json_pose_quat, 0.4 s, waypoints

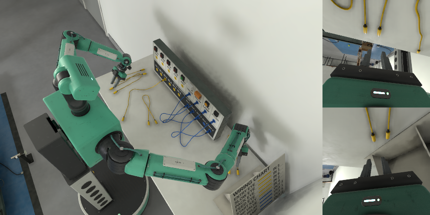R 584 -553 907, -47 -43 -77, 67 -74 0, 30. L 392 401 898, -65 0 -76, -1 -100 0, 30. Base. Camera -26 -627 2127, 37 43 -82, 77 -64 0
{"right": {"position": [0.584, -0.553, 0.907], "rotation": [0.122, 0.877, 0.340, -0.318], "gripper": 0.030}, "left": {"position": [0.392, 0.401, 0.898], "rotation": [0.001, -0.939, 0.003, 0.344], "gripper": 0.030}, "base": [0.000, 0.000, 0.000]}

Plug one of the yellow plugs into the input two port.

{"right": {"position": [0.584, -0.553, 0.906]}, "left": {"position": [0.394, 0.401, 0.813], "rotation": [-0.007, -0.939, -0.017, 0.342], "gripper": 0.029}}
